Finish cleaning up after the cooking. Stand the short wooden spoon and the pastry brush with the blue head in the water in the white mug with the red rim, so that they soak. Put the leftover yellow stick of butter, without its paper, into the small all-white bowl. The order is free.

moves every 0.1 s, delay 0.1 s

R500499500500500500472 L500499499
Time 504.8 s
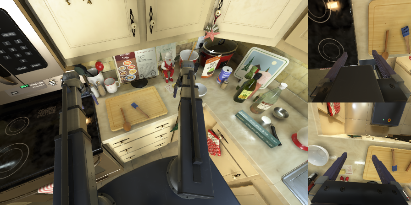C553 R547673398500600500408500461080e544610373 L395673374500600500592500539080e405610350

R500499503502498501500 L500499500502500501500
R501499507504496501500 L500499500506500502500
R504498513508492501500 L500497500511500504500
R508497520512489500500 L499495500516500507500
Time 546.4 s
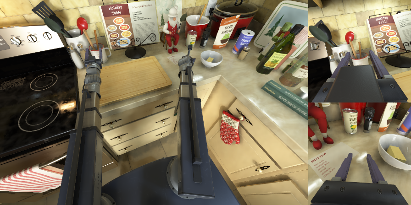C553 R568638456537544582591500459046e543610380 L412603427479489597597509522060e430610343

hold
hold
hold
hold
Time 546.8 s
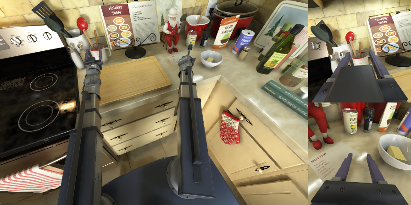C553 R568638456537544582591500459046e543610380 L412603426479489597597509522060e431610341

hold
hold
hold
hold
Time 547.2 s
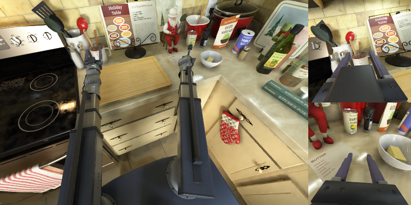C553 R568638456537544582591500459046e543610380 L412603426479489597597509522060e430610341

hold
hold
hold
hold
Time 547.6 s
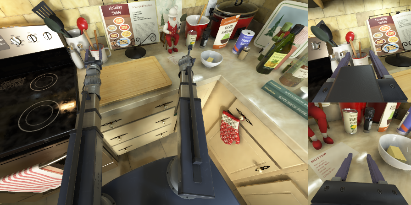C553 R568638456537544582591500459046e543610380 L412603426479489597597509522060e430610341

hold
hold
hold
hold
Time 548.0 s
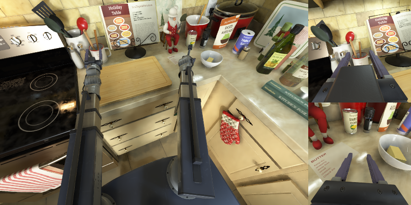C553 R568638456537544582591500459046e543610380 L412603426479489597597509522060e430610341

done
